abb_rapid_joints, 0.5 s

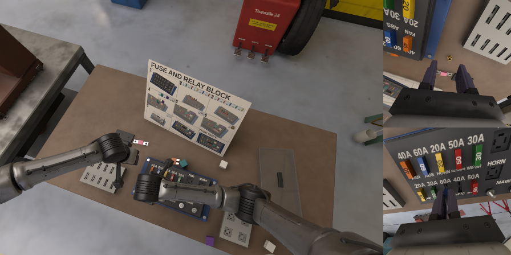R joints 17 -2 -68 99 16 -107 102, 267 108 933, 0 0 -100, -50 -87 0, 8. L joints 63 45 -103 109 59 -67 -126, 404 202 942, 0 0 -100, 32 95 0, 41. Torso joints 537. Base. Head -11 69. Camera 215 -11 1660, 36 -7 -93, -20 -98 0
T_ROB_R: MoveAbsJ [17.1,-1.6,-68.4,99.3,15.8,-106.7,102.0], vmax, fine, tool0;
T_ROB_R: g_MoveTo 7.8;
T_ROB_L: MoveAbsJ [62.5,44.5,-103.3,108.9,58.7,-67.4,-125.7], vmax, fine, tool0;
T_ROB_L: g_MoveTo 41.0;
Set_torso [536.9];
Set_base [0.0,0.0,0.0];
Set_head [-11.3,68.7];

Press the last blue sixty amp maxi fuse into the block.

T_ROB_R: MoveAbsJ [16.4,-1.4,-68.6,96.8,15.1,-103.8,101.8], vmax, fine, tool0;
T_ROB_R: g_MoveTo 0.0;
Set_base [-0.1,0.0,0.0];
Set_head [-11.4,68.7];
